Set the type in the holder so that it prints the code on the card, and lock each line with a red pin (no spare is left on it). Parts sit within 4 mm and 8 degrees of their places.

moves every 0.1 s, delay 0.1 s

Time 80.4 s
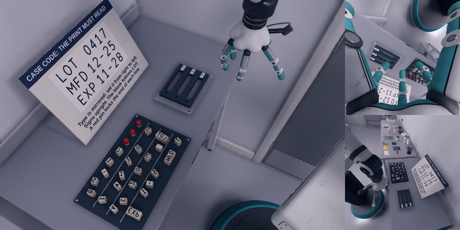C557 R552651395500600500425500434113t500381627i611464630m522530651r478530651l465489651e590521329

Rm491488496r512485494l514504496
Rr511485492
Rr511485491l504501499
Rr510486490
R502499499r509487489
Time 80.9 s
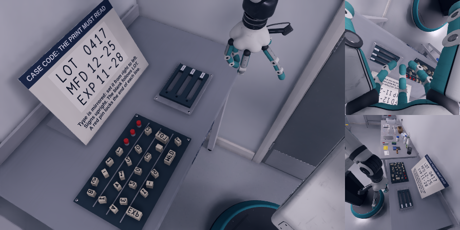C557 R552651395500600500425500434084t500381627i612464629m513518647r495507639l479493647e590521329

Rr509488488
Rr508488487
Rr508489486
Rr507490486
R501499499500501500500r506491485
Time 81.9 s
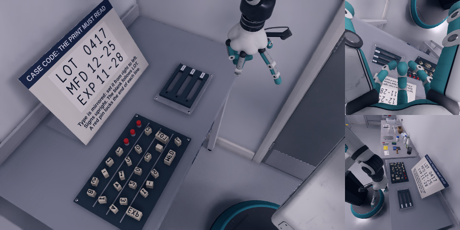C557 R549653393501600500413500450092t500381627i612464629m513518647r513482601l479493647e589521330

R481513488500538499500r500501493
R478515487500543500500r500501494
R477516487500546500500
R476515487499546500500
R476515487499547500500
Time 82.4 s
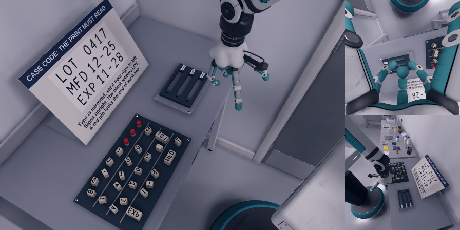C557 R535662386502600498406502534092t500381627i612464629m513518647r513483594l479493647e580525333

R476516487499548500500
R475516488499548500500
R474516488499548501500
R474516488499549501500
R475516488499549501500
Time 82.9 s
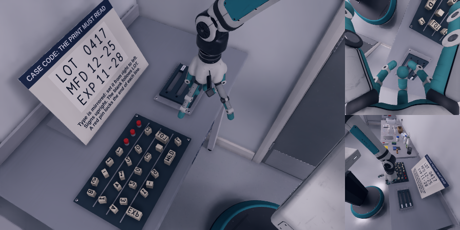C557 R522670380500600496461503592092t500381627i612464629m513518647r513483594l479493647e570531336

R475516489499549501500
R475516489499549501500
R476516490499548501500
R477516490500547502500
R478515490500547502500
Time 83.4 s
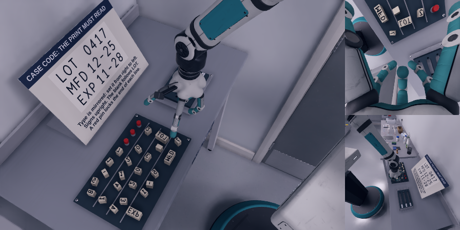C557 R507681374495600498555505583092t500381627i612464629m513518647r513483594l479493647e561537337

R479514490500546502500
R479514490500544502500
R480514491500542501500
R482515491500540501500
R484515492501536501500
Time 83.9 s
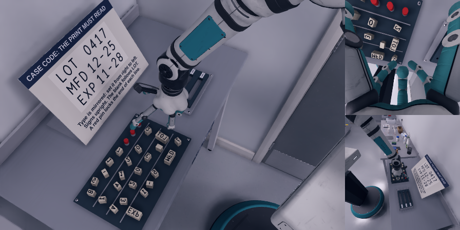C557 R495689370494600503598506520092t500381627i612464629m513518647r513483594l479493647e552544336

R486514494501531501500
R490512495500523501500
R494509496500516501500
R498506498501509501500
R500504499501504501500
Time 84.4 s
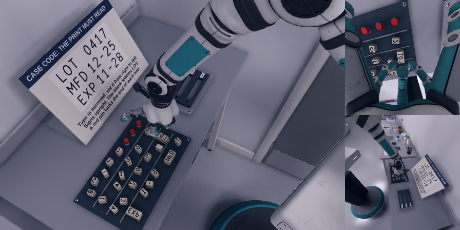C557 R491695368494600506599507487092t500381627i612464629m513518647r513483594l479493647e546549335

R501502500
hold
hold
R501499500
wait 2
R502503498
R503508496
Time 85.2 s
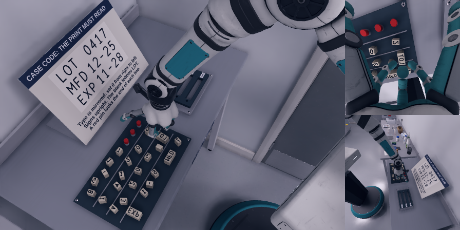C557 R491697367494600506599507487092t500381627i612464629m513518647r513483594l479493647e546550335

R503512495
R502514495
R501514497
R501511499
R502508500
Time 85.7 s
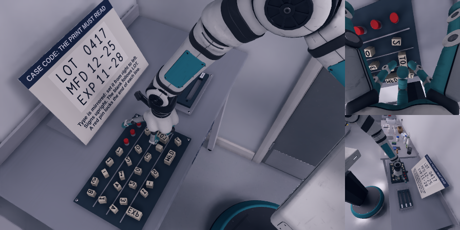C557 R491704366494600506599507487092t500381627i612464629m513518647r513483594l479493647e542554336

R502504500
hold
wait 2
Rm497495500l506502500
hold
Rm497496500
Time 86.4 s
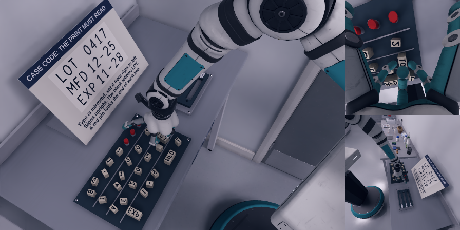C557 R491705366494600506599507487091t500381627i612464629m512516647r513483594l481494647e542555336

hold
Rm498498499l503501499
Rm497496498l504502498
Rm495495498l506503498
Rm495495497l507503497
Rm494495496l507504496
Rm493494495l508504495
hold
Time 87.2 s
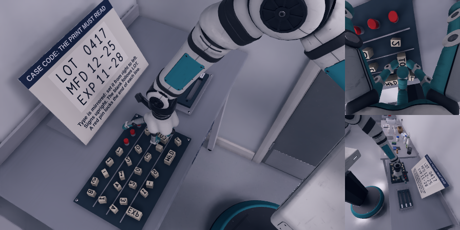C557 R491705366494600506599507487088t500381627i612464629m510513647r513483594l484495647e542555336

hold
R501493500
R501487500500499500500
R502480502500498500500
R502477506500496500500
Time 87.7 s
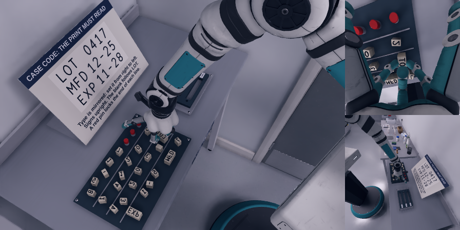C557 R491701366494600506599507488088t500381627i612464629m510513647r513483594l485494647e544552335

R504478517500489500500
R507483528499480500500
R509489539499473500500
R511493544500468500500
R512496547500466500500
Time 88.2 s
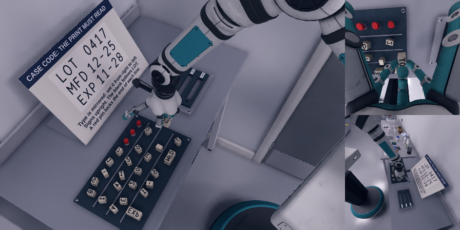C557 R494693379492600503598507521088t500381627i612464629m510513647r513483594l485494647e550550342

R512498548500465500500
R512500549501463500500
R512499552501462501500
R513499554500461500500
R514500552500462500500
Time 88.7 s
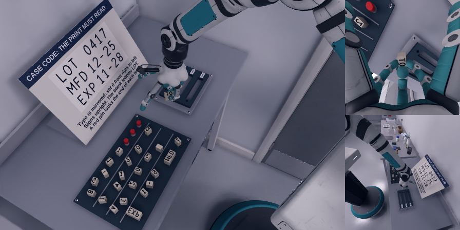C557 R500692406492600498563507578088t500381627i612464629m510513647r513483594l485494647e555559357

R514502549501464500500
R512505541501469500500
R510509534500475500500
R507510524500482500500
R505510516501488500500
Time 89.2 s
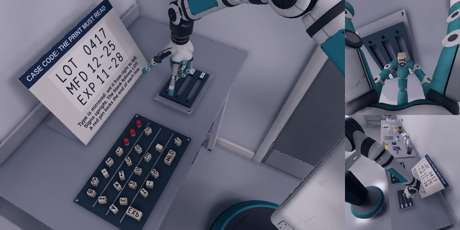C557 R506696430495600493508508599088t500381627i612464629m510513647r513483594l485494647e558573367

R503507509501493500500
R502505504
R501503501500499501500
hold
hold
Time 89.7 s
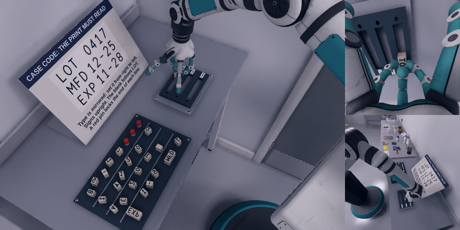C557 R506699432495600493501507600088t500381627i612464629m510513647r513483594l485494647e558577369

R501499499
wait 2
R502500502500496500500
R502501505500492500500
R502503504500494500500
R502504501
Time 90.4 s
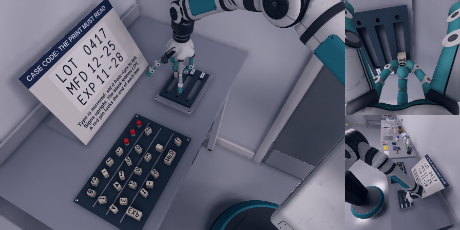C557 R507700434495600492494507600088t500381627i612464629m510513647r513483594l485494647e558579370

R502504500
R502504500
R501504500
R501504500
hold
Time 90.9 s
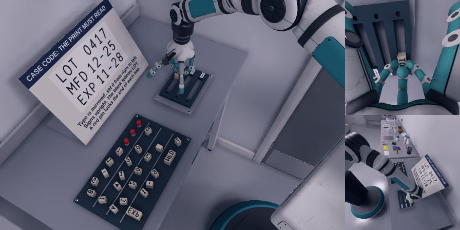C557 R507702434495600493494507600088t500381627i612464629m510513647r513483594l485494647e558581370

R502500500
hold
R501499500
Rm503504500l495498500
Rm505507500l492497500
